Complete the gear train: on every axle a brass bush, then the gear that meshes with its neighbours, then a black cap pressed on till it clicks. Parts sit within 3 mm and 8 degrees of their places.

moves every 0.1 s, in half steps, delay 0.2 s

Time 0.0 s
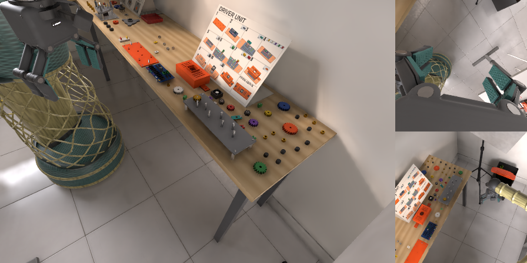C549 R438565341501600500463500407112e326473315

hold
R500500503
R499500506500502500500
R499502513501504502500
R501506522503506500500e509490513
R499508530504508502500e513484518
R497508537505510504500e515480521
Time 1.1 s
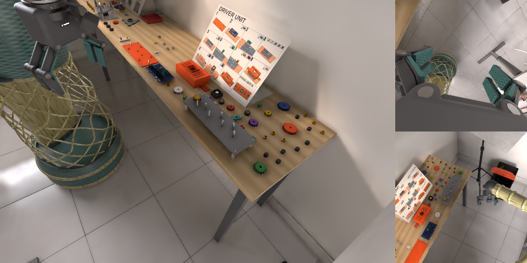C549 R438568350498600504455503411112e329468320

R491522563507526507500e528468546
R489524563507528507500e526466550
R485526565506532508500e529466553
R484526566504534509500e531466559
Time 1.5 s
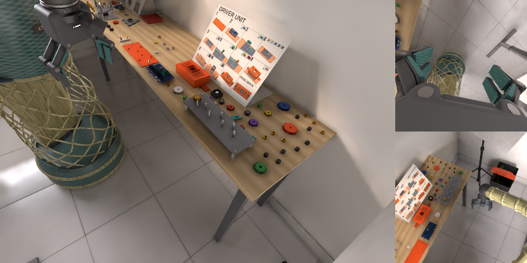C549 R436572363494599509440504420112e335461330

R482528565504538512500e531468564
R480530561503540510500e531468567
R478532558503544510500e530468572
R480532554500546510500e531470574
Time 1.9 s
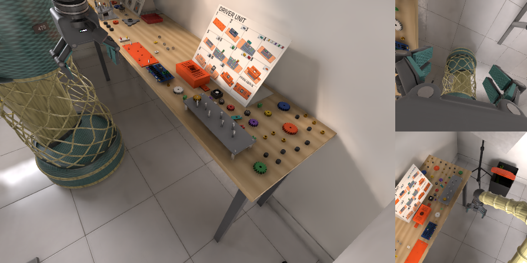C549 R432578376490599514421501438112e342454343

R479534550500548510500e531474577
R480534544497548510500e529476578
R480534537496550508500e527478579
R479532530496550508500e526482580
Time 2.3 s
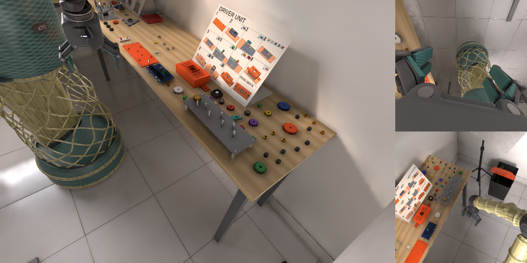C549 R427586388488598518405494469112e349447360

R480532524493552507500
R481532518492552506500
R482530513491550504500e520490579
R483528507490548503500e520492582
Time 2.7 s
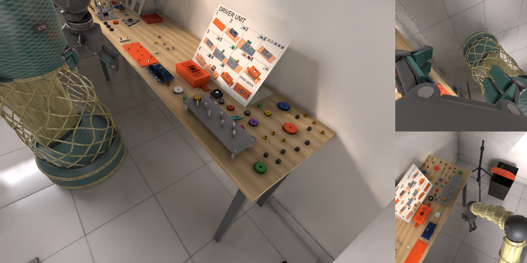C549 R423593395489598518401487508112e355443378

R485524503488548501500
R486522498488546501500
R485520493488542501500
R487518492487540499500
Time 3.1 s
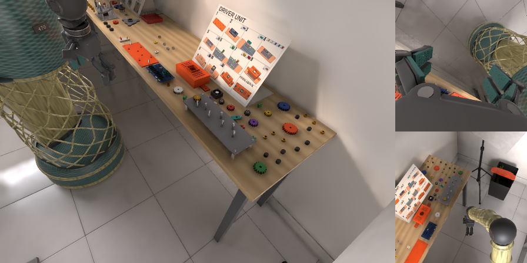C549 R419599396493599514412487545112e359441394

R489516491489536498500
R489514491490532497500
R491510487490528497500e509504550
R491508487492524499500e510504547
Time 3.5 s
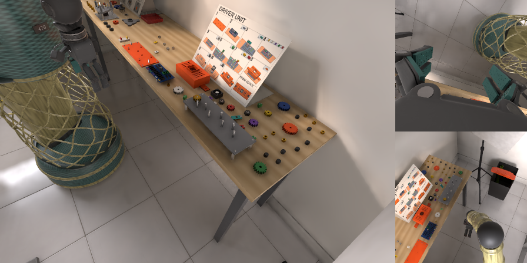C549 R416603395496600507430492571112e362442407

R494506492493520497500
R495504494494516499500
R495502494496512498500
R498502497
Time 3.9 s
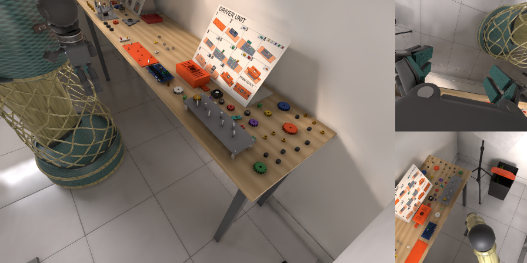C549 R415605392499600502444498583112e363442416

hold
hold
hold
hold
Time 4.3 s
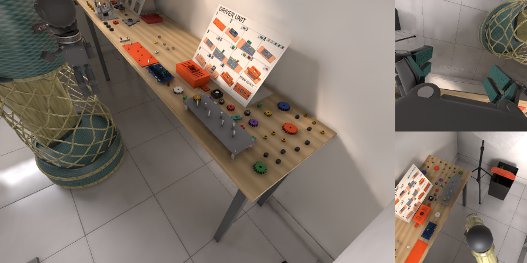C549 R414606391500600500449500586112e364443418

B501500498
B503500490
B506500478
R499500498500502500500 B509500466
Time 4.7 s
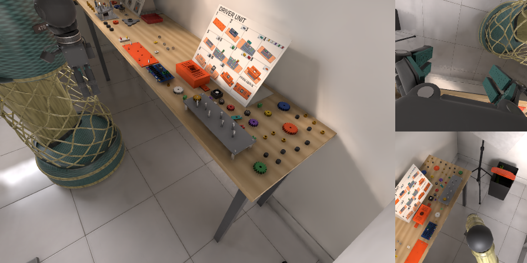C549 R414606391500600500449500586112e364443418

B513499455
R499500498 B516499445
B518499437
R499500498 B519499431
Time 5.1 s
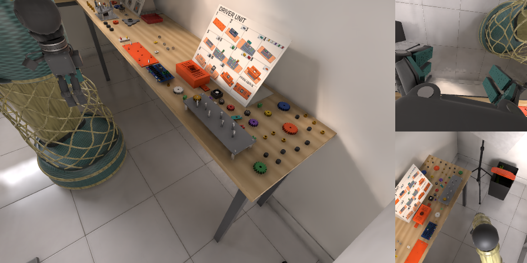C549 R408606377500600500460500592112e362443412

B521499426
B522498423
R500500500 B522498422
B522498425
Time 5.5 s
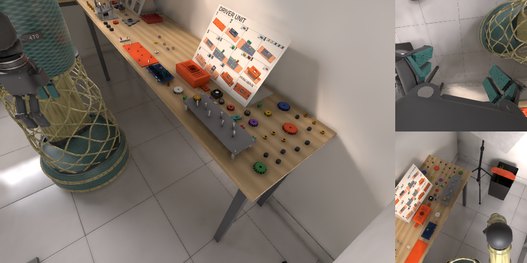C549 R394606354500600500481500598112e357443398

B521499429
B519499433
B517499440
B515499449
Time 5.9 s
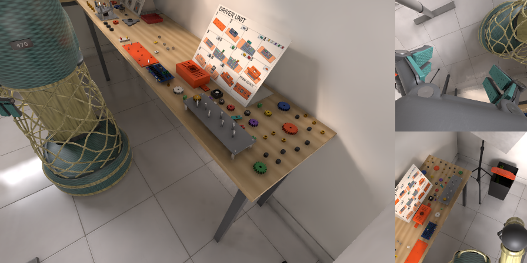C549 R374606333500600500503500600112e347443385

B512499460
R503500500 B508499472
B504500484
R502498503 B503500494
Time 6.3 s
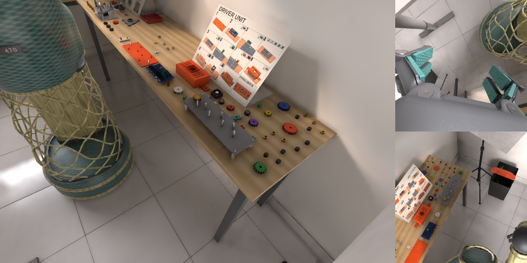C549 R360606323501600500517500599112e339442377

B510500499
B522500500
R504504495 B534500501
B544500502
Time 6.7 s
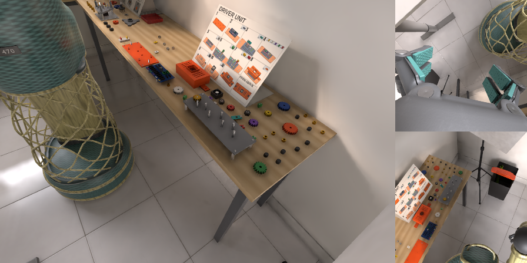C549 R359605320501600499519500598112e339443374

B553500501
B559500501
B562500501
B563500501
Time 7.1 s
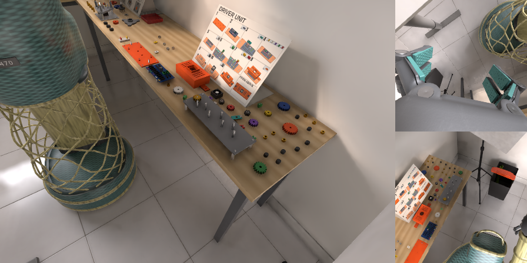C549 R369606301500600500519500598112e347443358

B560500501
B555500500
B547500500
B536500500
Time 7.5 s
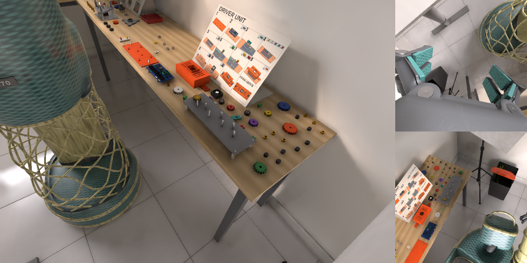C549 R381606278500600500519500598112e360443334

B524500500
B511500500
B503500503
B500500507
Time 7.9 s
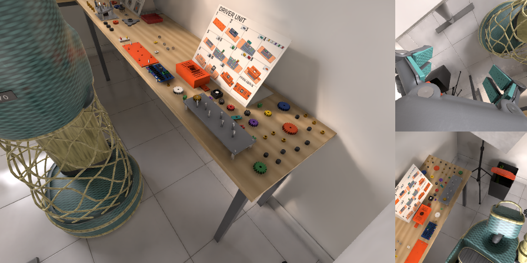C549 R388606265500600500519500598112e367443320

B499500514
B499500520
B499500527
B499500533
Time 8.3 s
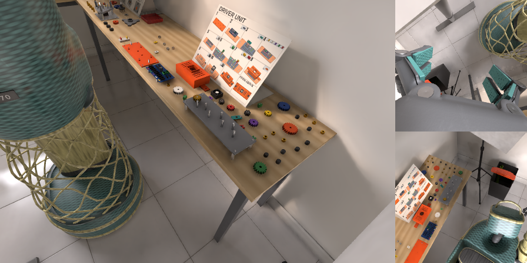C549 R392606266500600500516500599112e369443319

B499500539
R503500500 B500500544
R503500500500498500500 B500500550
B500500555
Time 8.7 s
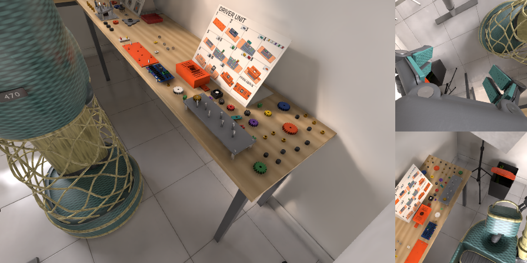C549 R405606271500600500505500600112e376443321

B500500560
B500500565
B500500569
B500500572
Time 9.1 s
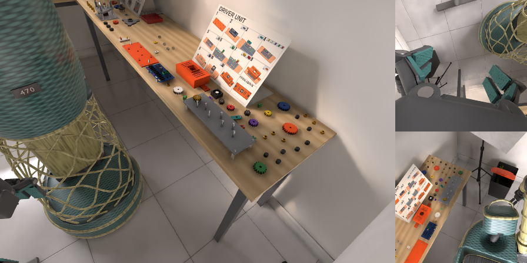C549 R425606280500600500487500599112e388443325

B500500575
B500500578
R501500502 B500500580
B500500582
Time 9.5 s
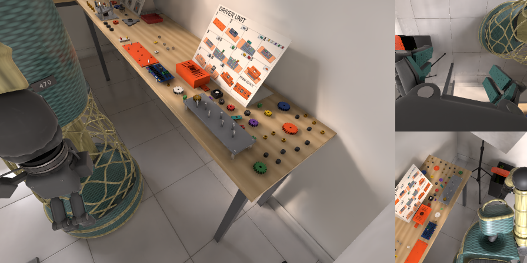C549 R449606298500600500466500594112e402443332

B500500585
B500500586
B500500585
R498498501 B500500585
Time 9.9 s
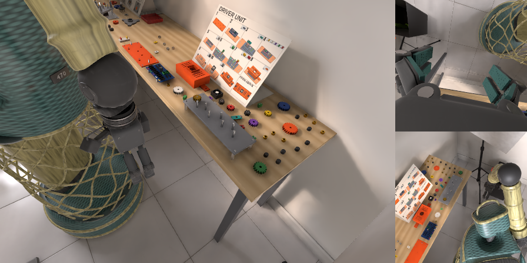C549 R470606323500600500443500582112e416443345

B500500585
B500500584
B500500582
B500500581
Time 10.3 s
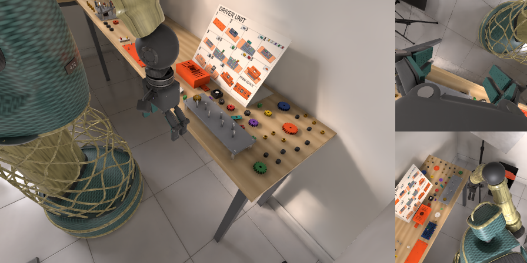C549 R484606354500600500424500565112e426443361

B500500578
B500500575
B500500572
B500500568
